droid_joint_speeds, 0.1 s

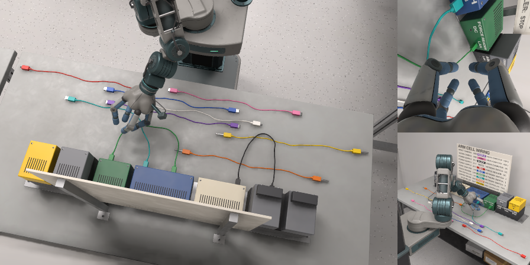R joints 57 -90 17 139 43 5 104, 535 -158 101, 55 -44 -71, -4 -86 51, 39, tips 0 -29 157, 29 0 157, 0 29 157, -29 0 157. Torso joints 581. Base. Camera 927 152 1248, -33 -5 -94, -17 98 1

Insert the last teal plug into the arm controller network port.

[0.12, 0.15, 0.03, 0.04, 0.18, 0.23, 0.35, 0.76, 0.000, 0.000, 0.000, 0.000, 0.000, 0.000, 0.000, 0.000, 0.000, 0.000, 0.000, 0.000, -0.002, 0.000, 0.000, 0.00]
